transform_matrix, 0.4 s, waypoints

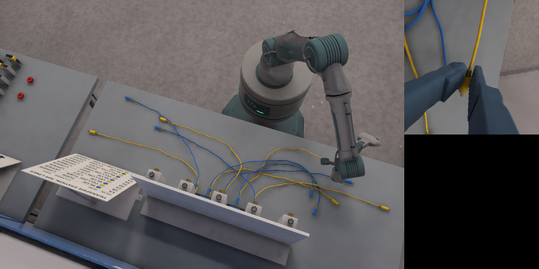R 289 459 73, -35 -1 -94, -94 -3 35, 10. Base. Camera 898 319 1437, -27 -26 -93, -60 80 -5
matrix: 0.037 -0.937 -0.346 0.289 -0.999 -0.034 -0.014 0.459 0.001 0.347 -0.938 0.073; gripper: 0.010
base: 0.000 0.000 0.000

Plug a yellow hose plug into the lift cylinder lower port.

matrix: -0.389 -0.877 -0.280 0.369 -0.921 0.368 0.126 0.430 -0.007 0.307 -0.952 0.126; gripper: 0.005
